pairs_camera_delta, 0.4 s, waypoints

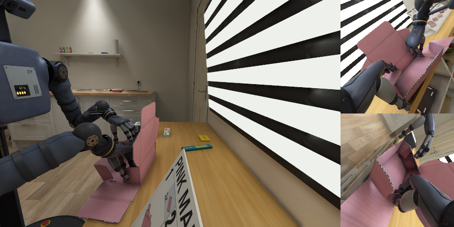R -152 219 570, 40 90 17, 9 -22 97, 0, tips 15 36 123, 21 48 125, 3 47 123, -12 47 121, -27 49 110. L -217 128 744, 32 95 -1, -78 27 57, 96, tips 15 12 123, 20 -99 126, 4 -106 126, -13 -107 122, -28 -104 102. Base. Camera 376, 2 -98 -22

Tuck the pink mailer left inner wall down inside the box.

R: position x=+1 y=+9 z=+0 rotation rx=-0.3 ry=-0.2 rz=+0.6 thumb thumb_x=+4 thumb_y=+37 thumb_z=-20 index index_x=-3 index_y=-25 index_z=-14 middle middle_x=+2 middle_y=-8 middle_z=-5 ring ring_x=+0 ring_y=-1 ring_z=-1 little little_x=+0 little_y=+0 little_z=+0 | L: position x=+10 y=+0 z=-2 rotation rx=+0.3 ry=+0.0 rz=+0.4 thumb thumb_x=+0 thumb_y=+0 thumb_z=+0 index index_x=+1 index_y=+4 index_z=+1 middle middle_x=+0 middle_y=+0 middle_z=+0 ring ring_x=+0 ring_y=+1 ring_z=+0 little little_x=+0 little_y=+0 little_z=+0 | base forward=+0 left=+0 turn_left=+0.0
